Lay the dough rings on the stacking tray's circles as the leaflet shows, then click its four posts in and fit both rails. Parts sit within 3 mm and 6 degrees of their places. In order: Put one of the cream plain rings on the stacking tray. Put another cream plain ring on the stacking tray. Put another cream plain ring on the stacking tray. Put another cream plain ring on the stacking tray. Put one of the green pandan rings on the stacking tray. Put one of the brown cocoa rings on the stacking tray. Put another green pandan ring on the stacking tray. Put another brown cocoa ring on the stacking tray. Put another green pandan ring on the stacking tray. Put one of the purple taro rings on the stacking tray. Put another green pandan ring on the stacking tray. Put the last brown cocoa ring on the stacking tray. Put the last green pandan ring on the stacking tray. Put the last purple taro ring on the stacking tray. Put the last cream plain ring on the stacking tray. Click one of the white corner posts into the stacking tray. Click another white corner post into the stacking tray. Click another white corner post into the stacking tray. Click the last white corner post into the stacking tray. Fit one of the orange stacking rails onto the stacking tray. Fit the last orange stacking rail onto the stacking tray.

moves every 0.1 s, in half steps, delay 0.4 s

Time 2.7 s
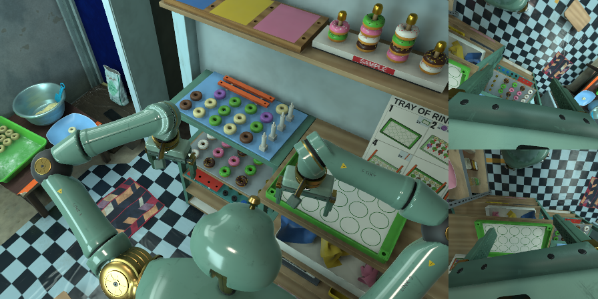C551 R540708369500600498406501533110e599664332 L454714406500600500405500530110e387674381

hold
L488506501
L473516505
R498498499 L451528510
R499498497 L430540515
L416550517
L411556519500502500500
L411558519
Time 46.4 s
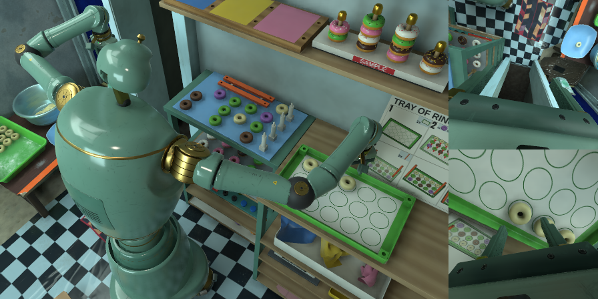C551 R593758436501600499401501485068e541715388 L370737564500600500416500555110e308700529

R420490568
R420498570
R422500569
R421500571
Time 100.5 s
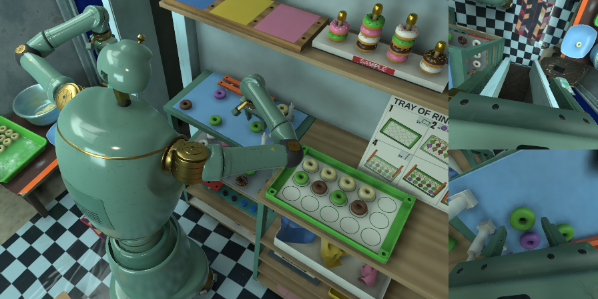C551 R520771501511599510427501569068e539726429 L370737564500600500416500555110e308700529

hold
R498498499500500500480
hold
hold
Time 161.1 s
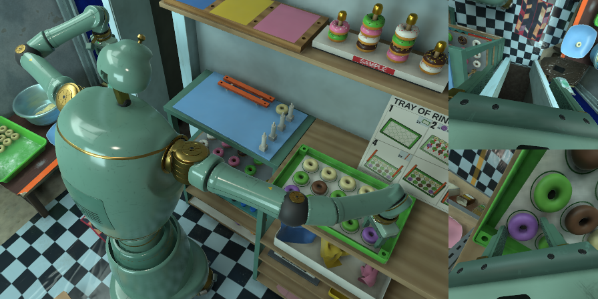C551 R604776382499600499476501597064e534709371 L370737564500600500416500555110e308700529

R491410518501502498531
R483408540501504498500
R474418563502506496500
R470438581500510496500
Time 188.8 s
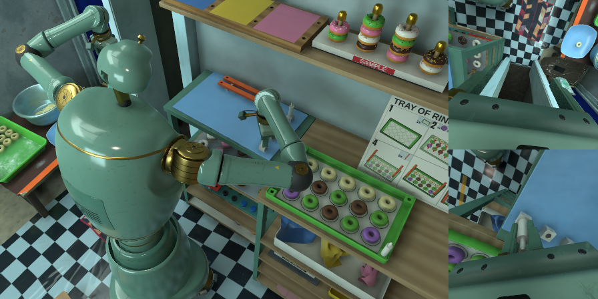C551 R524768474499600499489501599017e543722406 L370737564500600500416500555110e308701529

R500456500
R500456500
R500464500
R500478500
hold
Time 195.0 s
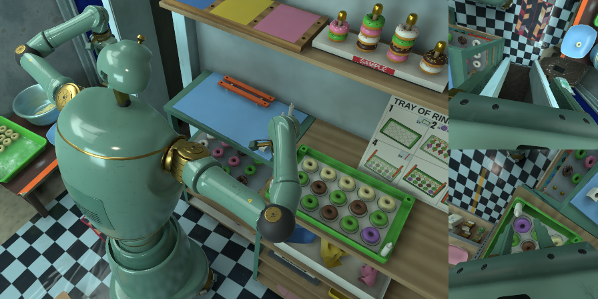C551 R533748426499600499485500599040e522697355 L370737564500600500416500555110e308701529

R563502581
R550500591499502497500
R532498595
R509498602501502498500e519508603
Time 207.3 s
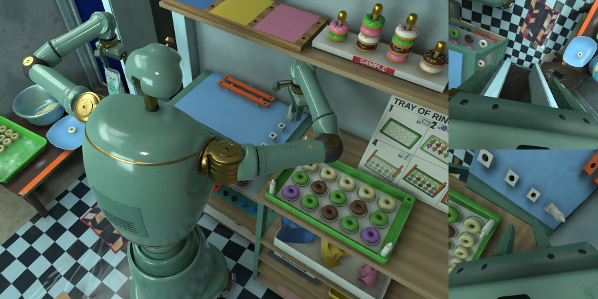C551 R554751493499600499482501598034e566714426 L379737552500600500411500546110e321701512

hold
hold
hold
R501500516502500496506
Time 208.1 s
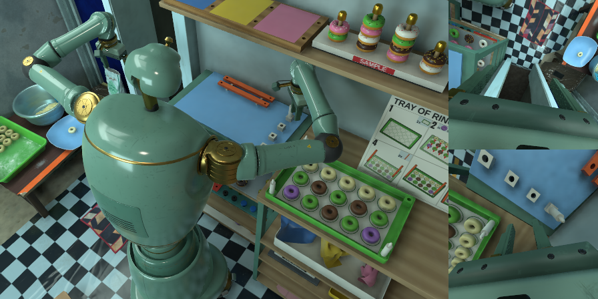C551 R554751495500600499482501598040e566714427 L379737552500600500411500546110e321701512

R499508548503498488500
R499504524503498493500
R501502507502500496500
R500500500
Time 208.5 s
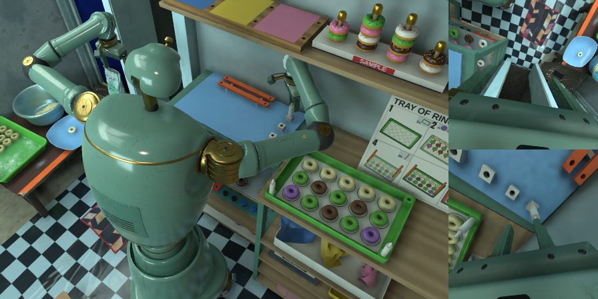C551 R554752510511599501480501598040e561715441 L379737553500600500411500546110e321701512

hold
R501502498
R503516499e499520497
R503536499e497534496
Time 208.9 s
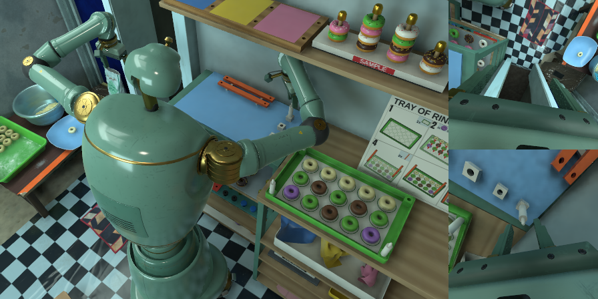C551 R554752513514599502480501598040e560715444 L379737553500600500411500546110e321701512

R502554501
R501562503
R499548502
R500528500
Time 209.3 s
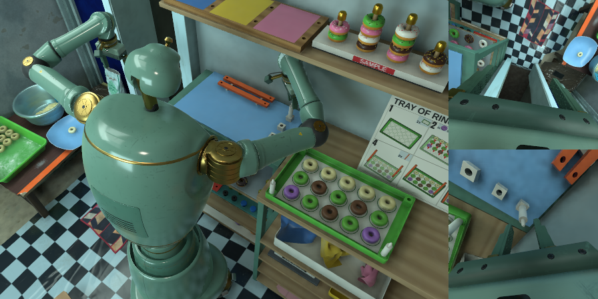C551 R555755513514599502480501598040e560717444 L379737553500600500411500546110e321701512

R498512499
hold
hold
R500498500500500500469
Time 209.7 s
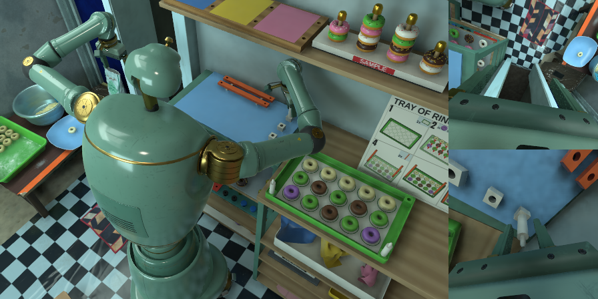C551 R555767514514599502480501598040e558725443 L379737553500600500411500546110e321701512

hold
hold
hold
R499498497
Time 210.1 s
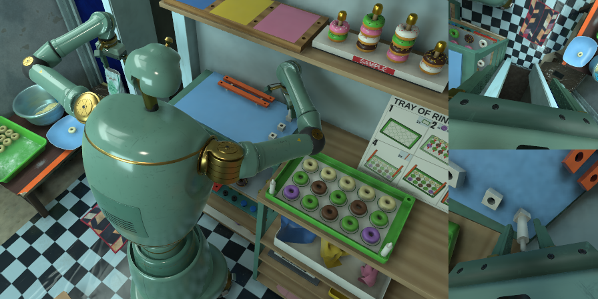C551 R555767514514599502480501598040e558726443 L379737553500600500411500546110e321701512

R499490497
R500478500
R500464500
R501456498
R501458498
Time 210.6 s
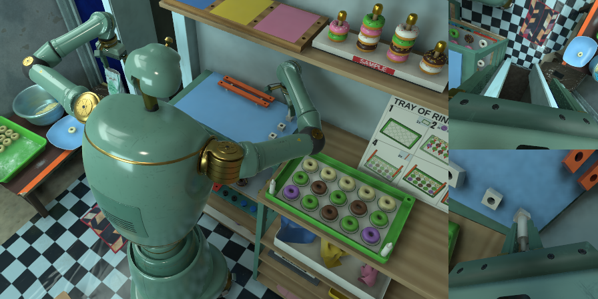C551 R555767514514599502480501598017e558725443 L379737553500600500411500546110e321701512

R500468500
R500482500
hold
hold
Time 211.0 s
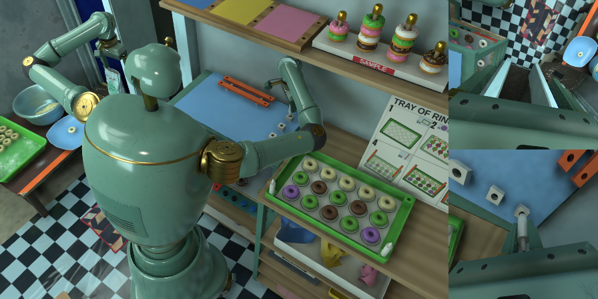C551 R555759514514599502480501598017e559720443 L379737553500600500411500546110e321701512

hold
R511490486
R526480470
R543472448e522494451
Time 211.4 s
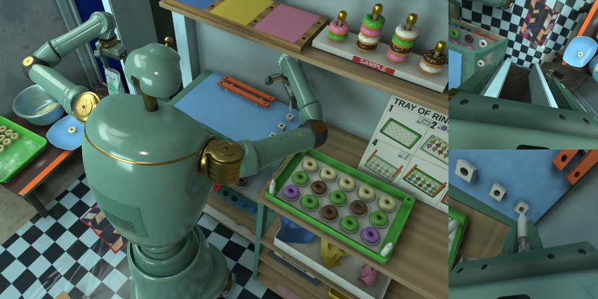C551 R555756514514599502480501598017e559718444 L379737553500600500411500546110e321701512

R556470429500498500500
R566472423
R571474421
R570482420
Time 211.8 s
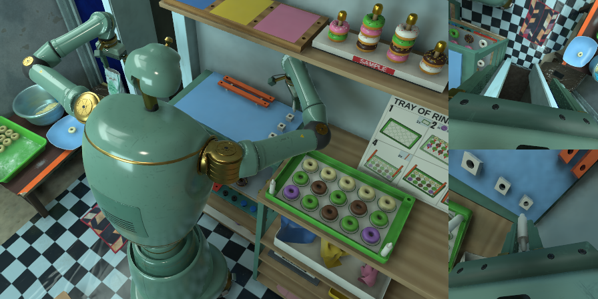C551 R560753508514599503480500598017e562717438 L379737553501600500411501546110e321701512

R569488418
R569490418
R569492418
R570494420500498500500e499502433
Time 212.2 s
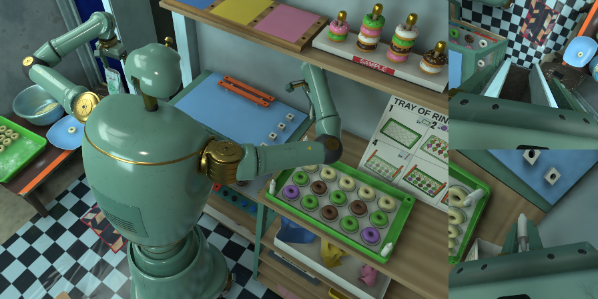C551 R575748491514599503479500598017e567714421 L379737553501600500411501546110e321701512

R571498421
R570500419
R569498418
R568498419
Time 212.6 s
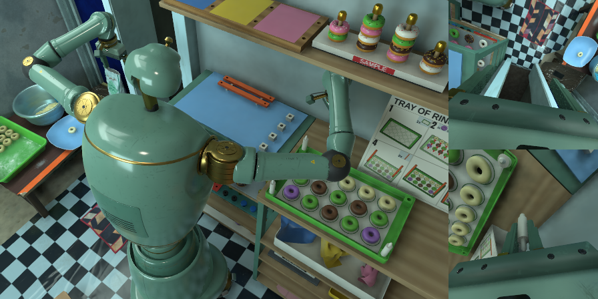C551 R590746473514599503478500598017e568714405 L379737553501600500411501546110e321701512

R567498421
R569504422499498497500
R571510421
R570512420
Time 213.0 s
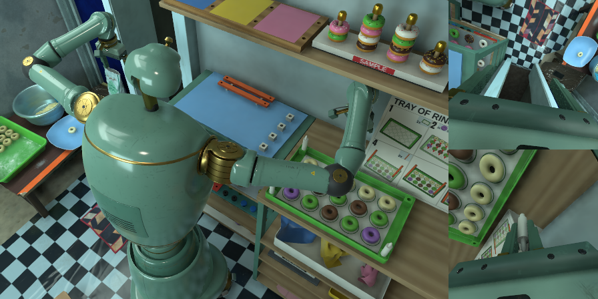C551 R604746458514599503478500597017e567712395 L379737553501600500411501546110e321701512

R567514421500500500500
R567520421
R568524424
R567530426
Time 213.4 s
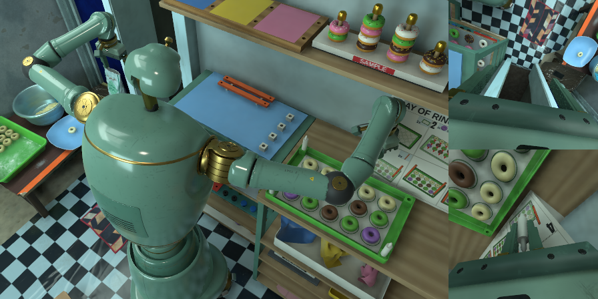C551 R619748441514599503477500597017e565710387 L379737553501600500411501546110e321701512

R563532430499498497500
R550528447
R534520466
R519510485
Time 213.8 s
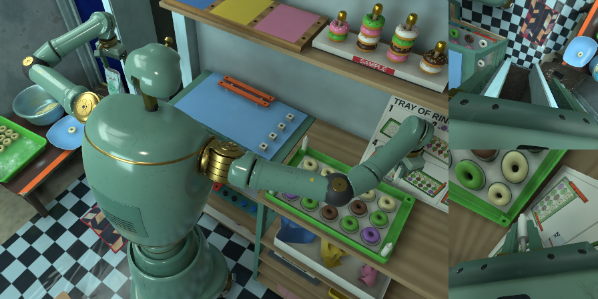C551 R636753422513599503477500597017e565711387 L379737553501600500411501546110e321701512

R506502496
hold
hold
hold
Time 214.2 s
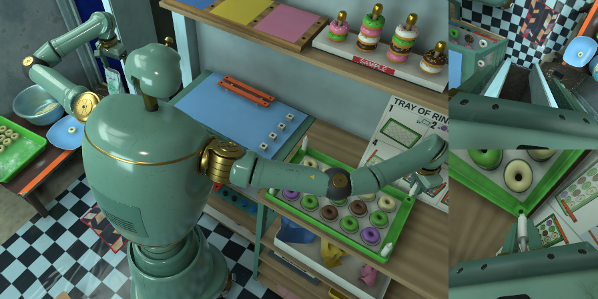C551 R644758413514599503476500597017e567712393 L379737553500600500411500546110e321701512

hold
R499500502
hold
R499498502
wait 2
R499512497
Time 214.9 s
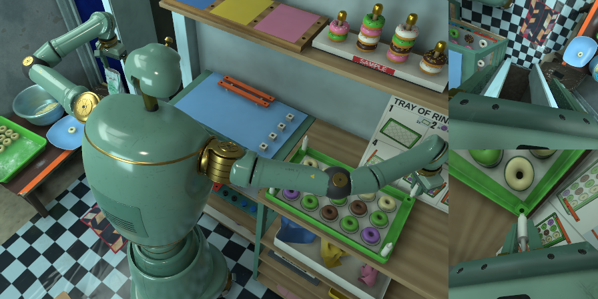C551 R644758413514599503476501597017e567712393 L379737553500600500411500546110e321701512

R500522496
R500524496
R499520497
R498518499
R498516499
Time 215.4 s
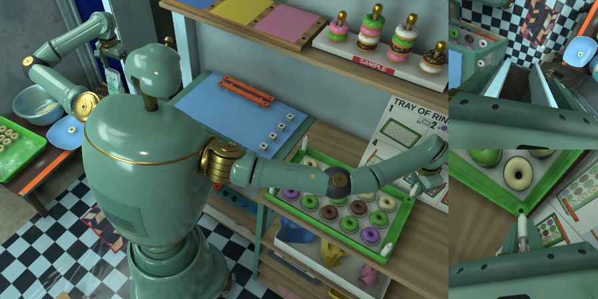C551 R644759413514599503476501597017e567713393 L379737553500600500411500546110e321701512

R500520500
R500522500
R500522500
R500520500
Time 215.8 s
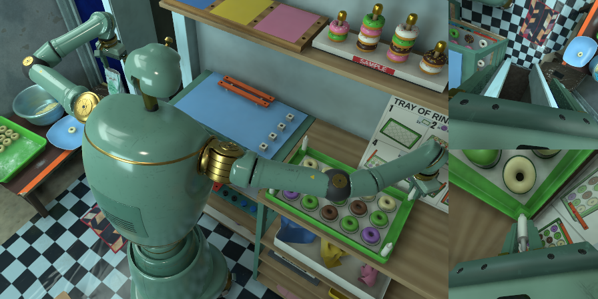C551 R644764413514599503476501597017e566714392 L379737553500600500411500546110e321701512

R500522500
hold
hold
R500514500
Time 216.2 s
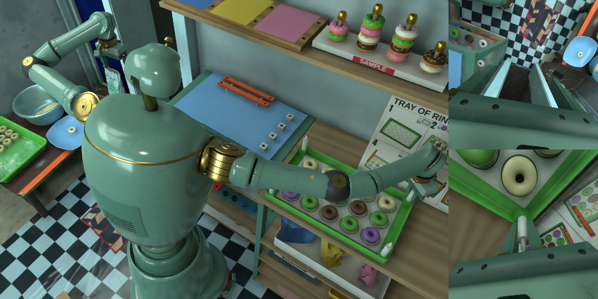C551 R644767413514599503476501597017e566715392 L378737553501600500411501546110e321701512

R500508500
R500500500
R500494500
R500492500
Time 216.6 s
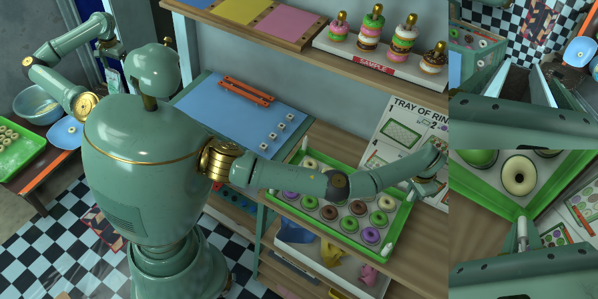C551 R644767413515599503476500597017e566715392 L378737553501600500411501546110e321701512

hold
hold
hold
hold
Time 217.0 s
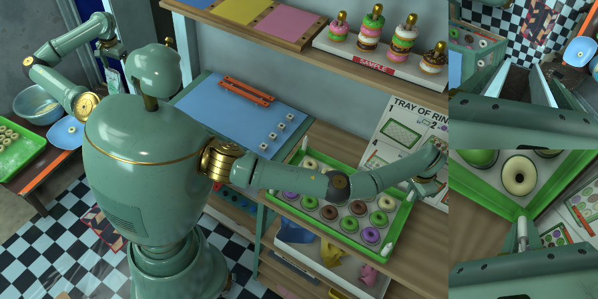C551 R644767413514599503476500597017e566715392 L379737553500600500411500546110e321701512

R498498499
R496502498500500500517
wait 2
R500502500
R500498500
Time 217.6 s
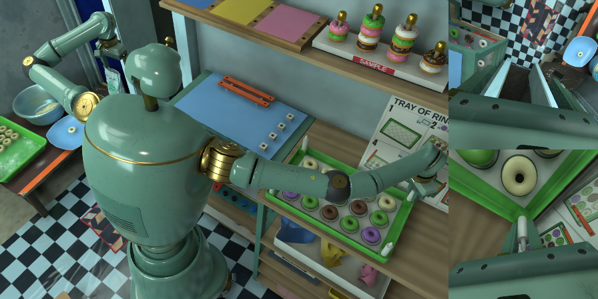C551 R644767413514599503476500597019e566715391 L379737553500600500411500546110e321701512

R501480498
R499456497
R495424502
R488404506500496500497
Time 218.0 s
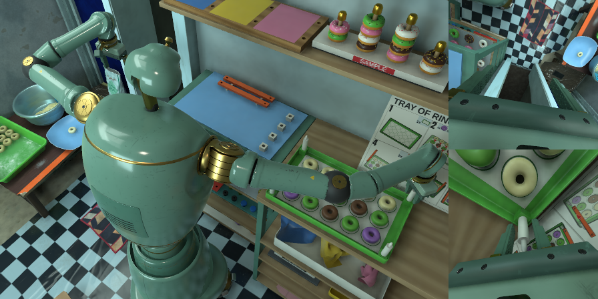C551 R644768413514599503476501597034e566715392 L379737553500600500411500546110e321701512

R469420514499490502507
R448448524499482502500
R427476536499472502500
R410492543498464504500
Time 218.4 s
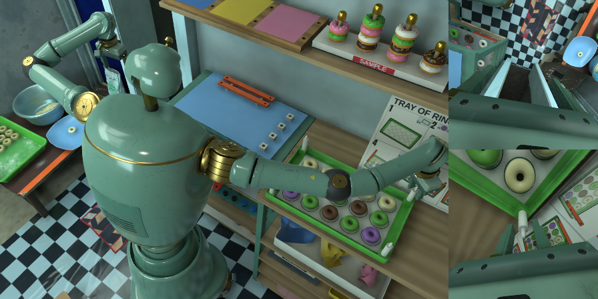C551 R643755413514599503475500597034e566711392 L379737553500600500411500546110e321701512

R400500547500462504500
R397504548499462506500
R395506547499462506500e483476467
R397506548499462506500e485488475
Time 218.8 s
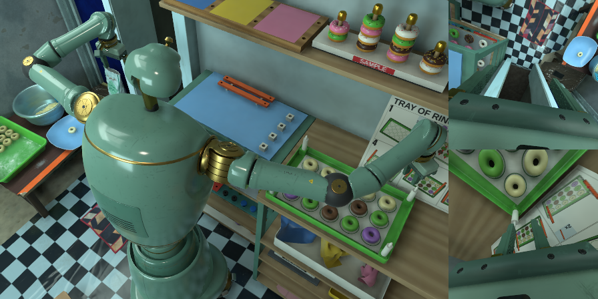C551 R631746419514599504460502592031e562706379 L379737553500600500411500546110e321701512

R397504548499462506500
R396502550499462506500
R398502555498462504500
R401502559498462504500
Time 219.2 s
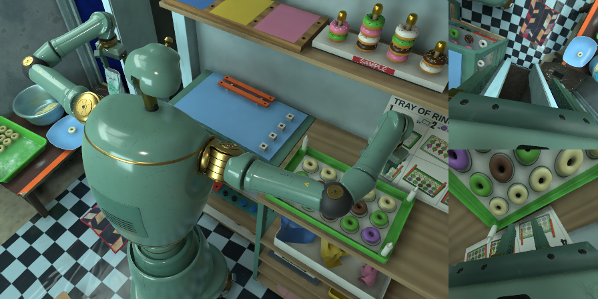C551 R612746428511599506439502579031e559701372 L379737553500600500411500546110e321701512

R409502560498462504500
R417500562498462504500
R419500565498462504500
R420500568496462503500
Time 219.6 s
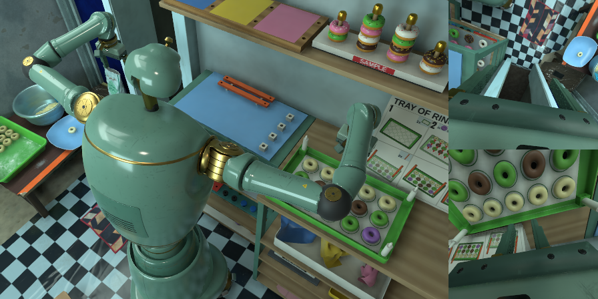C551 R588746441507599507417502556031e558700371 L379737553500600500411500546110e321701512

R425500573496462503500e527546586
R429500579497462501500
R438500583497464501500
R446500589497464501500
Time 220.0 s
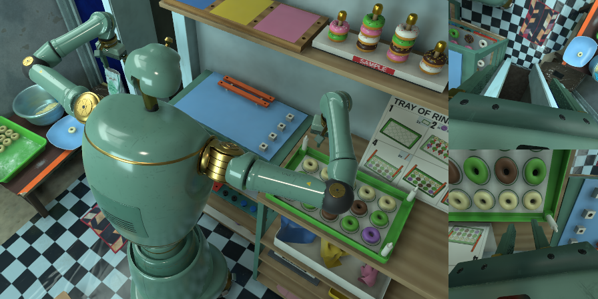C551 R571746455504600507405501531031e564709384 L379737553500600500411500546110e321701512

R455498594499464502500e501512609
R458498595499464502500e494498604
R463498600498464499500e486492607
R466500603498466499500e478490605
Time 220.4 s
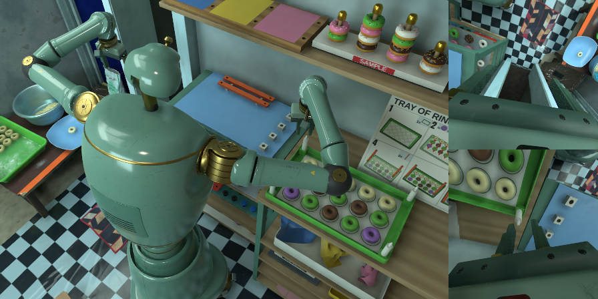C551 R557746472501600505400501503031e568717407 L379737553500600500411500546110e321700512

R464506602500466500500e470498603
R460512601501464498500
R456518596501462498500
R450524594501464498500e445512591
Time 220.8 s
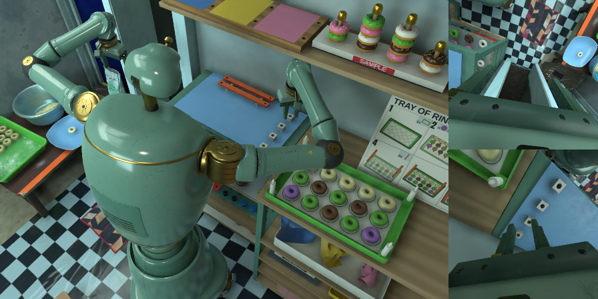C551 R549746491500600503402501479031e566716425 L379737553500600500411500546110e321701512

R446530589501464498500
R443532586501464498500
R443540577501464498500
R445542569501466498500
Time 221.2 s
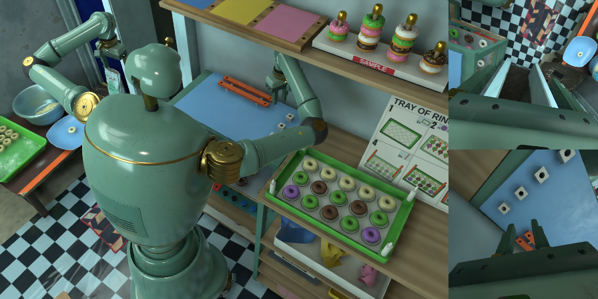C551 R541748514500600501412500453031e558716447 L379737553500600500411500546110e321701512

R457534552501474498500
R472522535501484498500
R488514516502492501500
hold
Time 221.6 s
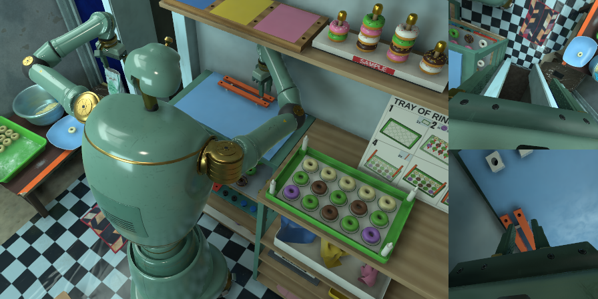C551 R527757535501600500430500429031e538721469 L379737553500600500411500546110e321701512

hold
hold
R500498500
hold
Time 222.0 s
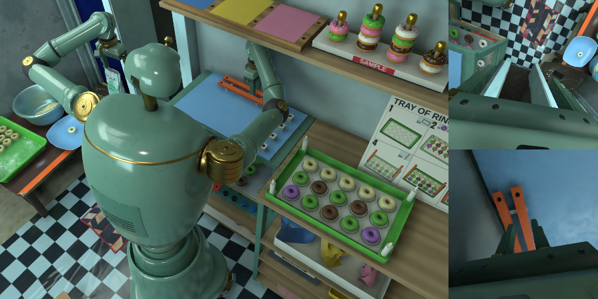C551 R521761542502600499438500421031e532723473 L379737553500600500411500546110e321701512

R491498505
R477498516
R459502529501500498500
R442510541
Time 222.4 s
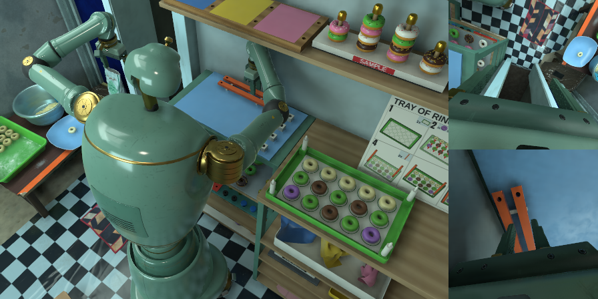C551 R521761542501600500438501421031e532723473 L379737553500600500411500546110e321701512

R446524538
R464542525
R483550512
R496548505
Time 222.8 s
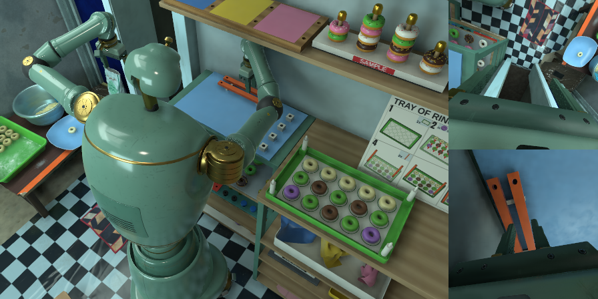C551 R515761546502600500438501421031e527722476 L379737553500600500411500546110e321701512

R499532502
hold
hold
hold
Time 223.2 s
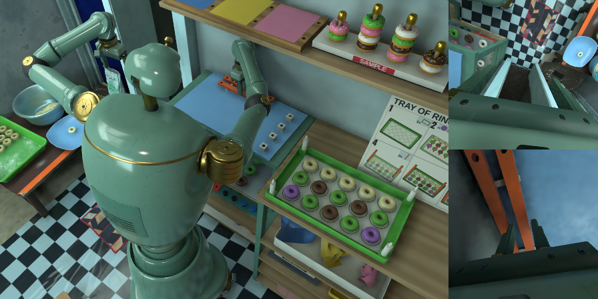C551 R508772551502600500438501421031e517724480 L379737553500600500411500546110e321701512

R499500497500498500482
hold
R501498498500500500500
R500498500
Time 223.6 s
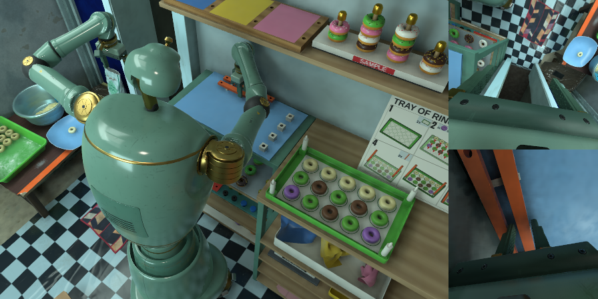C551 R508773551502600500438501421031e517725480 L379737553500600500411500546110e321701512

R500492500
R498484499
R498470499
R498456499
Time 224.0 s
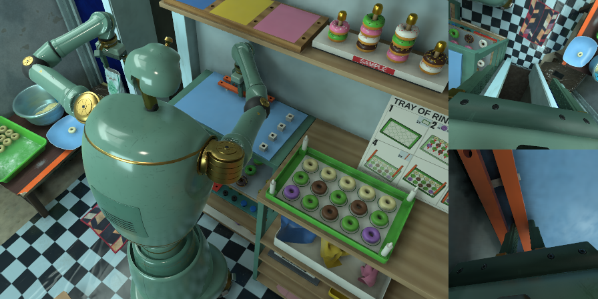C551 R508773551502600500439501421021e517726480 L379737553500600500411500546110e321701512

R498450499
R500456500
R501470498
R501486498
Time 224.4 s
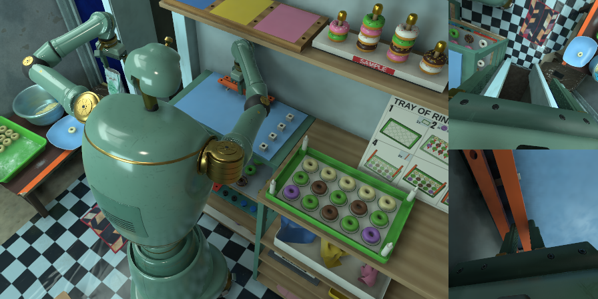C551 R508768551502600500439501421021e517723480 L379737553500600500411500546110e321701512

hold
R498498499
hold
R504494491500502500500
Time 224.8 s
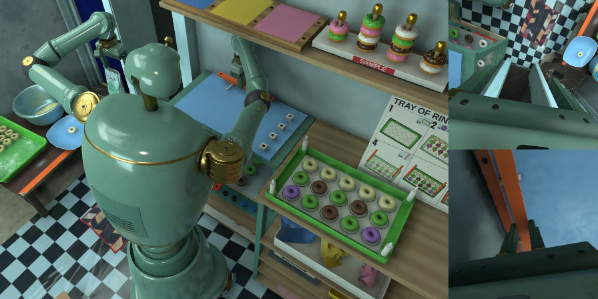C551 R508761551502600500438501421021e517719481 L379737553500600500411500546110e321701512

R516486477500506500500
R532476458500512500500
R547464434500518500500
R560460418499522502500
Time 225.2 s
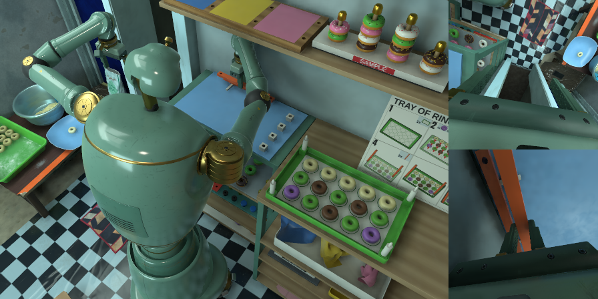C551 R508761551502600500438501421021e518719481 L379737553500600500411501546110e321701512

R563460411497522501500
R564466409497524501500
R561472410496524503500
R561476410496524503500
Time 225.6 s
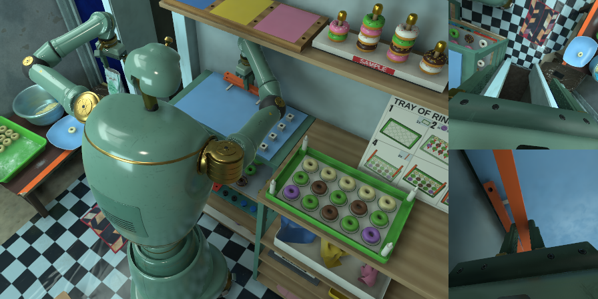C551 R518754538502600502429503430021e536720471 L379737553501600500411501546110e321701512

R566480410497524501500
R567486408497524501500
R564494409497526501500
R566498410497526501500
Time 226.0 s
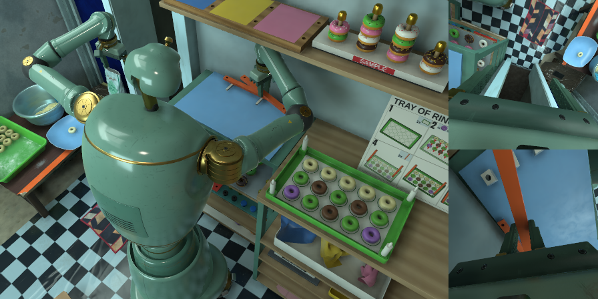C551 R531748519502600501418502443021e553714454 L379737553501600500411501546110e321701512

R568498411499524502500
R570498410500524500500
R569500411498524499500
R569498411497526501500
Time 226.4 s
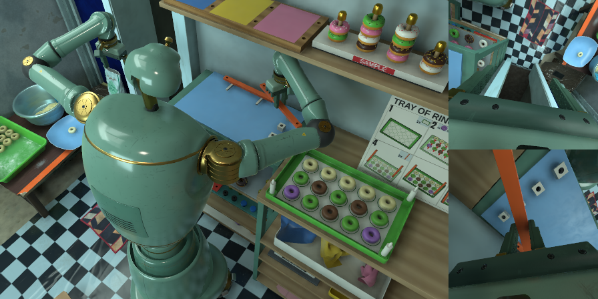C551 R545746499502600500409501459021e564711433 L379737553501600500411501546110e321701512

R569496411499526502500
R569496409500524500500
R566498410498524499500
R566500410498526499500
